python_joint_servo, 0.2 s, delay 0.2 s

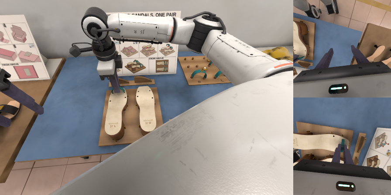R joints 83 26 -80 92 -96 97 2, 477 -95 79, 0 1 -100, 90 -44 -1, 11. L joints 110 44 -101 101 105 -90 53, 456 202 158, 0 0 -100, 7 100 0, 76. Torso joints 360. Head -31 55. Camera 132 -38 469, 49 -30 -82, -52 -85 0
right.servo_j([1.442, 0.452, -1.391, 1.610, -1.676, 1.694, 0.031])
right.gripper.move(0.011)
left.servo_j([1.913, 0.761, -1.760, 1.770, 1.824, -1.575, 0.919])
left.gripper.move(0.076)
torso.move(0.360)
head.move(-0.549, 0.958)

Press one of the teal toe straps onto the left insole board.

right.servo_j([1.434, 0.452, -1.396, 1.609, -1.684, 1.686, 0.030])
right.gripper.move(0.000)
head.move(-0.547, 0.958)
